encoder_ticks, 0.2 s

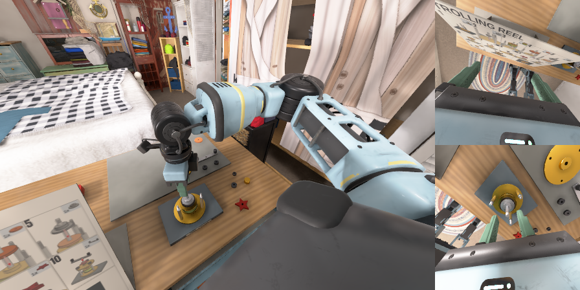R joints 126 37 -95 115 -83 87 23, 439 -134 149, 1 0 -100, 81 -58 1, 40. L joints 3 137 40 105 133 -85 40, 436 283 338, 0 0 -100, 0 -100 0, 110. Torso joints 409. Base. Head -38 39. Camera 179 -53 506, 61 -48 -63, -62 -79 0
3485,2470,964,3359,1104,3037,2311,40,2085,3612,2505,3245,3563,1077,2500,110,409,0,0,2048,1616,2492

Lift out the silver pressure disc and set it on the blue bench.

3460,2469,949,3363,1073,3018,2315,40,2085,3612,2505,3245,3563,1077,2500,110,409,0,0,2048,1616,2492
